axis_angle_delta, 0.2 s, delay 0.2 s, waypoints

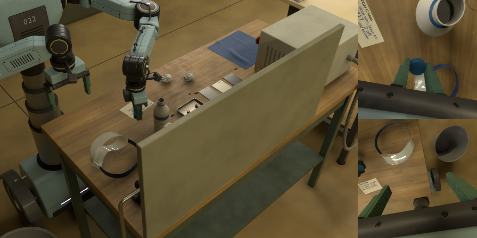R 487 -72 286, 0 0 -100, 0 -100 0, 110. L 521 151 112, 0 -1 -100, 93 -37 0, 28. Camera 1423 -476 1108, -54 49 -68, 66 75 2

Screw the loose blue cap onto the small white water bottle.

right position: 0.0 0.0 0.0
left position: 1.6 3.5 8.4; rotation: -0.32 0.27 -0.91 0.8; gripper: 0.0
